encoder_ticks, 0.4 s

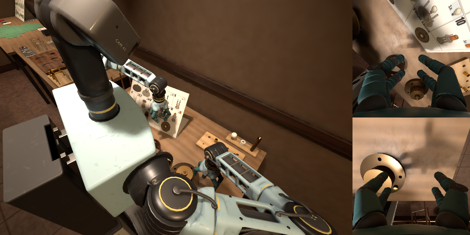R joints 76 48 -111 122 -117 69 -22, 336 -151 120, 0 0 -100, 22 -98 0, 91, tips 19 -54 131, 19 54 131, -19 54 132, -19 -54 132. L joints 84 72 -107 133 -108 75 46, 336 240 191, 0 0 -100, 96 -30 0, 27, tips 19 22 131, 19 -21 131, -19 -21 131, -19 21 131. Torso joints 792. Base. Camera 22 -310 857, 42 55 -72, 81 -59 2
2911,2600,782,3441,722,2834,1798,91,19,-54,131,19,54,131,-19,54,132,-19,-54,132,3002,2868,830,3559,825,2897,2573,27,19,22,131,19,-21,131,-19,-21,131,-19,21,131,792,0,0,2048

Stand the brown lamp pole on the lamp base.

2911,2599,782,3438,724,2833,1796,92,19,-54,131,19,54,131,-19,55,131,-19,-55,131,3002,2865,830,3556,826,2897,2573,27,19,22,131,19,-22,131,-19,-21,131,-19,21,131,792,2,-2,2061
